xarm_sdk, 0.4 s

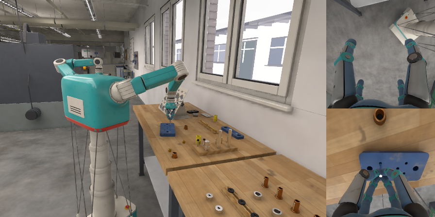R 468 -241 89, -1 0 -100, -100 10 1, 2, tips 0 -8 123, 8 0 123, 0 8 123, -8 0 123. L 290 400 278, 0 0 -100, 0 -100 0, 126, tips 0 73 123, 73 0 123, 0 -73 123, -73 0 123. Base. Camera -614 -1068 529, 74 62 -26, 64 -77 1
right.set_servo_cartesian([467.8, -241.3, 88.7, 179.4, 0.1, -95.7])
right.set_gripper_position(17)
right.move_thumb(0.0, -7.7, 122.7)
right.move_index(7.9, 0.0, 122.9)
right.move_middle(0.0, 8.2, 123.0)
right.move_ring(-8.0, 0.0, 123.0)
left.set_servo_cartesian([290.3, 400.2, 277.6, 180.0, 0.1, 0.0])
left.set_gripper_position(850)
left.move_thumb(0.0, 72.7, 123.1)
left.move_index(72.8, 0.0, 123.1)
left.move_middle(0.0, -72.8, 123.1)
left.move_ring(-72.8, 0.0, 123.1)
base.move(0.0, 0.0, 0.0)

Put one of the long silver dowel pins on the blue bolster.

right.set_servo_cartesian([468.0, -240.3, 78.8, 179.5, -0.4, -95.7])
right.set_gripper_position(0)
right.move_thumb(0.0, 3.6, 116.5)
right.move_index(-8.5, 0.0, 112.6)
right.move_middle(0.0, -8.1, 112.7)
right.move_ring(8.2, 0.0, 112.7)
left.set_servo_cartesian([290.1, 400.1, 277.7, 180.0, 0.1, 0.0])
